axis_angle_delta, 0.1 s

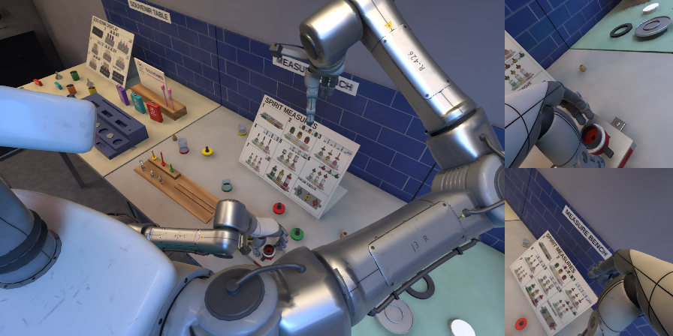R 600 -207 500, 0 0 -100, 100 0 0, 104, tips 9 -10 133, 25 112 135, 7 113 135, -11 113 131. L 449 -171 53, -6 -6 -100, -71 70 0, 58, tips 13 -14 134, 25 -88 135, 7 -88 135, -11 -44 70. Base. Camera -2 -281 892, 65 24 -72, 36 -93 1

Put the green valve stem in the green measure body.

right position: 0.0 0.0 0.0; thumb: 0.0 0.0 0.0
left position: 0.1 0.0 1.8; gripper: 5.8; thumb: 0.0 -0.1 0.0; index: 0.0 0.0 0.0; middle: 0.0 0.0 0.0; ring: 0.0 0.1 0.1
base: 0.0 0.0 0.0
